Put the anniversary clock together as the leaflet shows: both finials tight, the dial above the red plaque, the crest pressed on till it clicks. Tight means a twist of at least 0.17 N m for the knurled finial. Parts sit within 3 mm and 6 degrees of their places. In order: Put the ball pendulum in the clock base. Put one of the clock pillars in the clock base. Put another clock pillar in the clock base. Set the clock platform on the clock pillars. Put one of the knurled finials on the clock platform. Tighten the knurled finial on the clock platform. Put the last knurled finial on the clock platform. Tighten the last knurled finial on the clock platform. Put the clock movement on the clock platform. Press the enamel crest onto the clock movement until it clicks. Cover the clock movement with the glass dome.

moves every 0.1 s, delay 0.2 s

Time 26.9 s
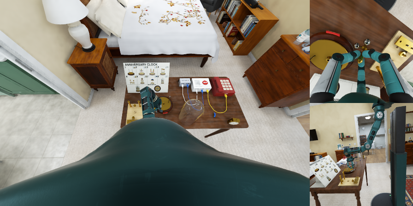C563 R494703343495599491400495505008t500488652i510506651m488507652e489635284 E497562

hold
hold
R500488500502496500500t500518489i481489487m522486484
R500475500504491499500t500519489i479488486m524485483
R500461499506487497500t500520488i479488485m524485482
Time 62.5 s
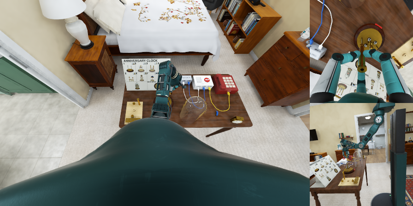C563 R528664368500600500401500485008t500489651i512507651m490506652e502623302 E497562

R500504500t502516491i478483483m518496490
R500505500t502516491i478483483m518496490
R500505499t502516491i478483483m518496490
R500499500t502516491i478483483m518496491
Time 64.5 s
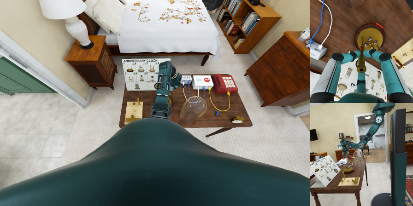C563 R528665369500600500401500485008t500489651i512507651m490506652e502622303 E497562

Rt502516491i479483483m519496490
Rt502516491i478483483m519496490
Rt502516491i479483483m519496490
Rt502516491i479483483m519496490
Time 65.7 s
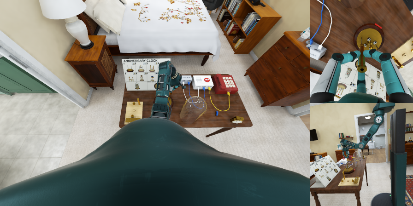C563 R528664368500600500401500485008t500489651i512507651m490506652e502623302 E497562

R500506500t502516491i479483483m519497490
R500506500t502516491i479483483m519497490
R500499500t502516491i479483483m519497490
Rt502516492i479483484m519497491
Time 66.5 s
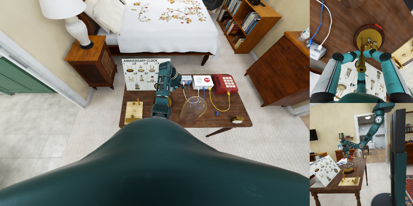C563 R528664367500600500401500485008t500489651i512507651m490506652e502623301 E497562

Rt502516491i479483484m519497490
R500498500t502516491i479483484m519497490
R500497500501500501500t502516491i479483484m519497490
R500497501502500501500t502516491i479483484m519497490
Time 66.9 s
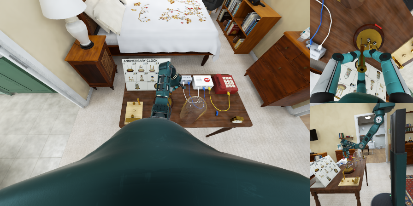C563 R528664367500600500401500485008t500489651i512507651m490506652e502623302 E497562

R500499501503500500500t502516491i479483484m519497490
R500500501502500500500t502516491i479483484m519497490
Rt502516491i479483484m519497490
R500500500t502516491i479483484m519497490
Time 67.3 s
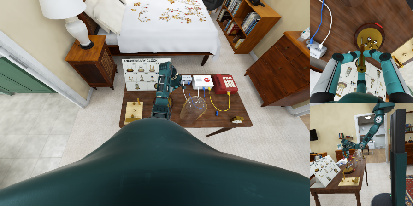C563 R528664368500600503401500485008t500489651i512507651m490506652e502624301 E497562

Rt502516491i479482484m519497490
R500500500t502516491i479482484m519497490
Rt502516491i479482483m519497490
Rt502516491i478482483m519497490
Rt502516491i478482483m519497490
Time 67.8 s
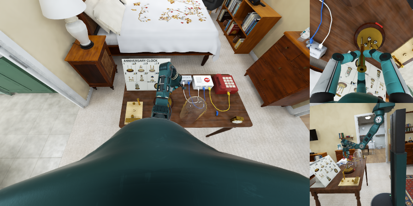C563 R528664368499600503401500485008t500489651i512507651m490506652e502624301 E497562

Rt502516491i478482483m519497490
R500499500t502516491i479482483m519497490
R501500500t502516491i479482483m519497490
R501502500t502516491i478482483m519497490
R500504500t502516491i478482483m519497490
R500505500t502516491i478482483m519497490
R500505500t502516491i479482483m519497490
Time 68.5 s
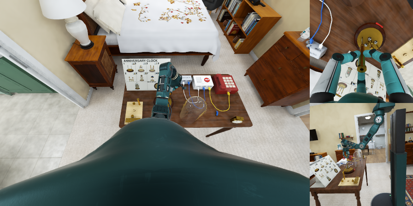C563 R528665368499600503401500485008t500489651i512507651m490506652e502624301 E497562

R501506501t502516491i479482483m519497490
R500507501t502516491i479482483m519497490
R500506500t502516491i478482483m519497490
R499504499t502516491i479482483m519498490
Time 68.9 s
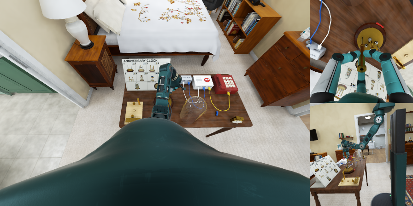C563 R528667368499600503401500485008t500489651i512507651m490506652e502624300 E497562

Rt502516491i479482484m519498490
Rt502516491i479482483m519498490
Rt502516491i478482483m519498490
Rt502516491i478482483m519498490
R500504500t502516491i479482483m519498490
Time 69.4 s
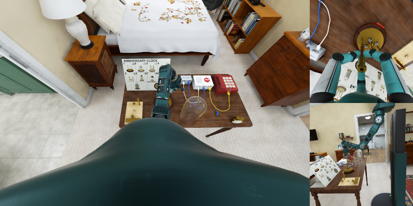C563 R528669368499600503401500485008t500489651i512507651m490506651e502625300 E497562

R500512500t502516491i479482484m519498490
R500519500501500500500t502516490i479482483m519498490
R500522500t502516491i478482483m519498490
R499526500t502516491i479482483m519498490
R499530500t502516491i479482484m520498490
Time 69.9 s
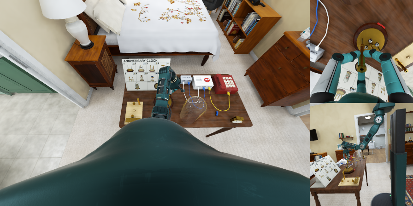C563 R528673368499600503401500485008t500489651i512507651m490506651e502625299 E497562

R499533500t502516491i479482484m520498490
R500533501t502516491i479482484m520498490
R501527501t502516491i479482483m520498490
R500517500t502516491i479482484m520498490
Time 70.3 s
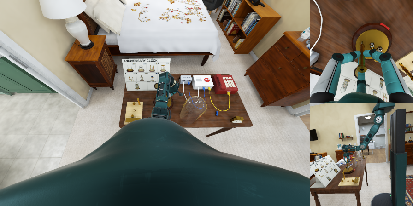C563 R528685368499600503401500485008t500489651i512507651m490506651e501626298 E497562

R500509500t502516491i479482484m520498490
R500505500t502516491i479482484m520498490
Rt502516491i479482484m520498490
R500501500t502516491i479482484m520498490
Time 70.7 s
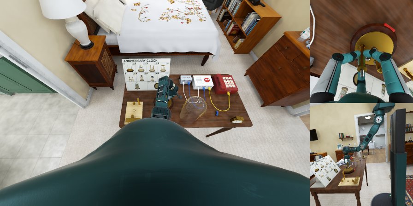C563 R528693368499600504401500485008t500489651i512507651m490506651e502625299 E497562

Rt502516491i479482484m520498490
Rt502516491i479482484m520498490
Rt502516491i479482484m520498490
Rt501508496i489490493m510498496
R500500500t500499500i499500500m501500500
R501493500i501500500m499500500
R501482501t500499500i501501500m499501500
R501467501t500499499i501501499m498501499
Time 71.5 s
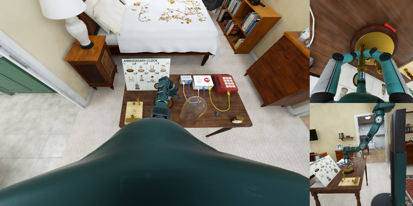C563 R528694368499600504401500485009t500488651i513508651m490506652e502625299 E497562

R500454499t500498499i501501499m498501499
R495449497500499500500t500490500i507504499m492505500
R486451497500497500500t500489501i509505500m491505500
R472464497499494500500m492505501
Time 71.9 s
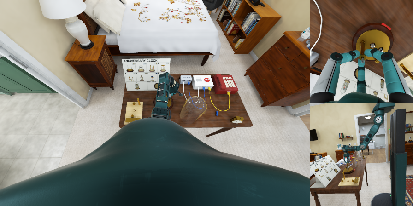C563 R528682368500600504401500485015t500486651i516509652m487507652e501626298 E497562

R456480496498490500500i503502501
R446494495498488500500i499499501
R443501494499487500500
R443505493499487500500
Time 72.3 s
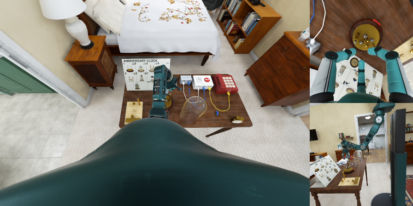C563 R518667367500600504403500477035t500475652i524514652m479512652e497627298 E497562

R444508492499487500500
R446511493499488500500
R447515494499488500500
R448518494499488501500
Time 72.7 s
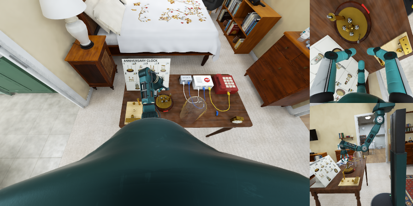C563 R494668364500600502408501460034t500475652i522513653m478513652e487630293 E497562

R449519494499487501500
R453519495500488500500
R459519496500490500500
R469516497500492500500
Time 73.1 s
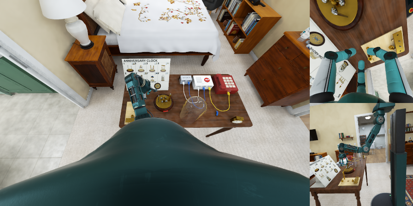C563 R473675361500600500417500444034t500475652i522513653m478513652e479630290 E497562

R481511498500495501500
R490506499500497501500
R496502500
R498500500
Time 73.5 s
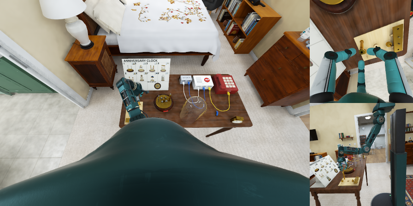C563 R460682360500600500424500435034t500475652i522513653m478513652e474630289 E497562

hold
hold
hold
R501512501
R502524502
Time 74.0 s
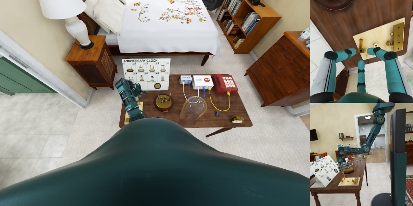C563 R458682360500600500425500434034t500475652i522513653m478513652e474630289 E497562

R501534502
R500535501
R500528500
R500518500
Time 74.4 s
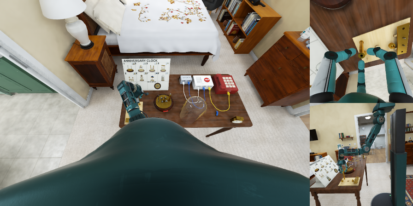C563 R459690361500600500425500434034t500475652i522513653m478513652e474629290 E497562

R500509500
R500504500
hold
hold
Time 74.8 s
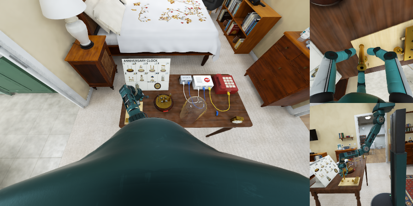C563 R459699361500600500425500434034t500475652i522513653m478513652e473629290 E497562

hold
Rt500505500i495497500m505497500
Rt500510500i490494500m510494500
Rt500511500i489494500m510494500
Rt500504500i497498499m503498499
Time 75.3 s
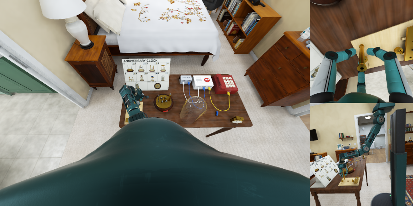C563 R459699361500600500425500434029t500478652i520512653m480512653e473629291 E497562

Rt500506498i492495496m508495496
Rt500511494i485491491m515491491
Rt500510495i487492493m513492493
R499499500
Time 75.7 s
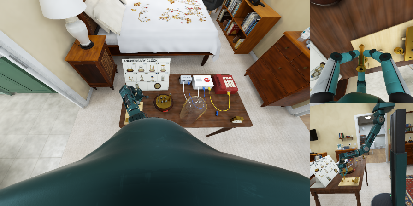C563 R459699361500600500425500434011t500486652i512507651m488507651e473629291 E497562

Rt500510495i486492492m514492492
Rt500511495i484491491m516491491
Rt500512494i484491490
Rm516490490
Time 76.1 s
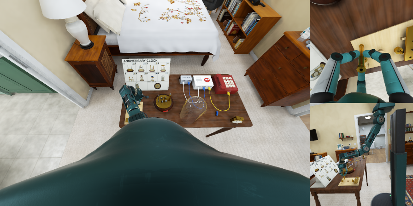C563 R458699361500600500425500434009t500487651i511506651m489506651e473629290 E497562

Ri483490490
R500498500t500513494i483490489m518490489
R500488500t500513493i482490488
R502476500m519489488
R508464501500499500500t500514493i481489488
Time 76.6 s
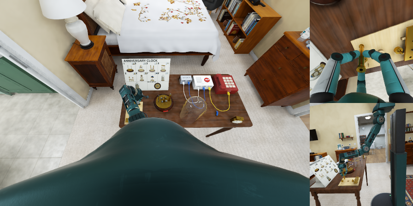C563 R458699361500600500425500434009t500487651i511506651m489506651e473629290 E497562

R518457501t500515492i480489487m520488486
R531460502499499499500t500516491i478488485m522487485
R540467503
R547470504499499500500
